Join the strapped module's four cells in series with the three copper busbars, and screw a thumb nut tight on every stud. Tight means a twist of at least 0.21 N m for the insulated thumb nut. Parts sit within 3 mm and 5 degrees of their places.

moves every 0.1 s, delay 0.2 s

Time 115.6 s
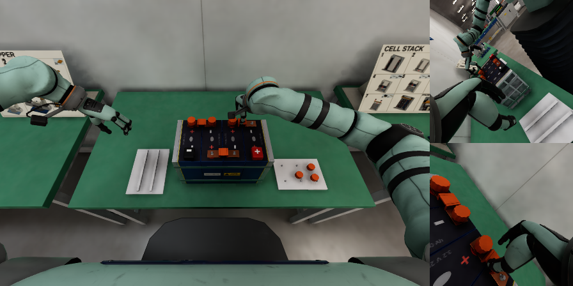C557 R518617354499600499483501599024t512511605i513560605m505537562e590577299 L424605330500600500400500498038t513486604i518435605m503435605e368545270 E500554

R473498476t509514500
R496498471t508514500
R522498478t502503500
R538498491t500499500
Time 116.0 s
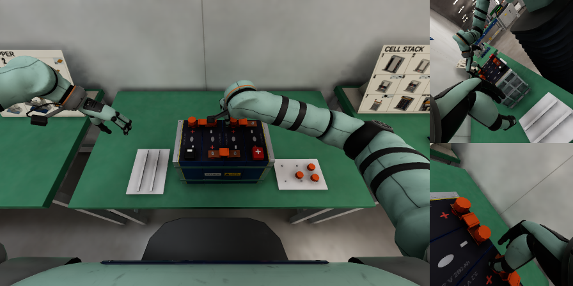C557 R507617348500600499483501599017t512518604i513560605m505537562e582579302 L424606330500600499400500498038t513486604i518435605m503435605e370545269 E500554

R535498510t499497500
R531499525i496494499
R519499516i498488499
R507499505i499497499
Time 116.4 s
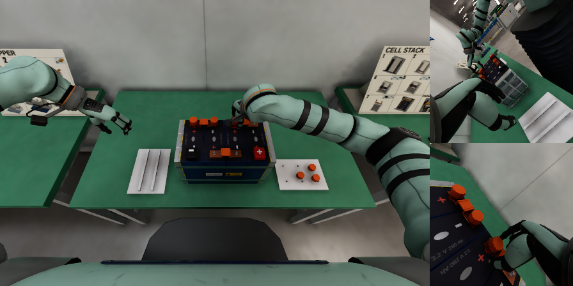C557 R518616347500600500482500598021t513519604i516570606m505537562e593579297 L425606330501600500400501498038t513486604i518435605m503435605e370545269 E500554

Ri499500500
hold
hold
hold
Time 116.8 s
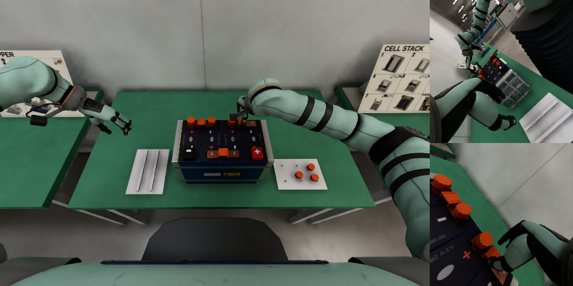C557 R521617351499600499483500599017t513518604i513560605m505537562e592578297 L424605330500600500400500498038t513486604i518435605m503435605e368545269 E500554

R490498509
R478498516
R468499505
R463499488
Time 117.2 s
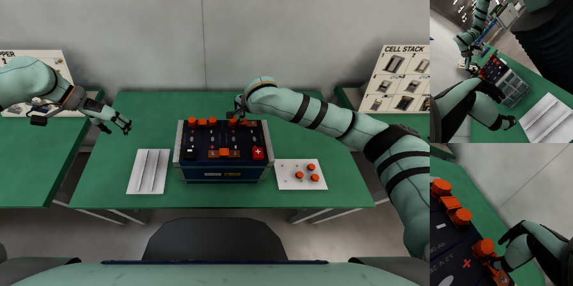C557 R517616354500600499483501599018t512517604i513561605m505537562e590578299 L424605330500600500400500498038t513486604i518435605m503435605e369545270 E500554

R474498474t513507501e487504504
R494498471t515513501
R521499479t504504500
R540499491
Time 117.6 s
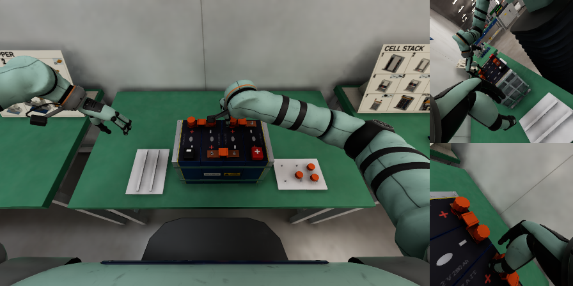C557 R507616348500600500483500598019t512516604i513561605m505537562e581579302 L424605330500600500400500498038t513486604i518435605m503435605e369545269 E500554

R540498509t498499500
R534499526i497491499
R507498526i499488499
R479498521i500497500
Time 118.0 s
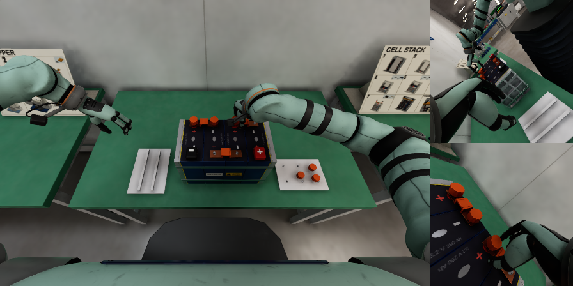C557 R520616348500600500482500598019t513519604i513565606m505537562e594578297 L425605330501600500400501498038t513486604i518435605m503435605e370545269 E500554

R463498505i499500500
R461498488
R473498473
R492497467t522510503
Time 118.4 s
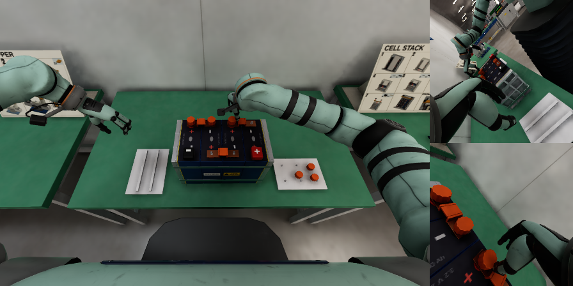C557 R511616354500600499483501599022t496514602i513560605m505537562e584578301 L424605330500600500400500498038t513486604i518435605m503435605e368545269 E500554

R519498476
R537499491t502502500
R538499512
R535500529t498499500i495492499
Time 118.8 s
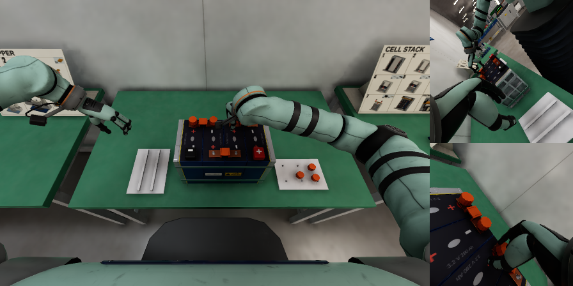C557 R513616344499600500482500598019t515519605i515564606m505537562e588580299 L425605330501600500400501498038t513486604i518435605m503435605e370545269 E500554

R510500528i498487499
R482499520i499497500
R463498502e468500516
R459498484i500501500
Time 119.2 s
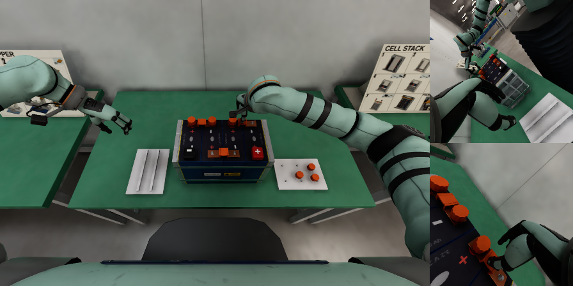C557 R518616354499600499483501598017t513518605i513559605m505537562e591578298 L424605330500600500400500498038t513486604i518435605m503435605e368545269 E500554

R472498471t510501501
R491498468t518508502
R517499478t508505500
R536500492t502502500
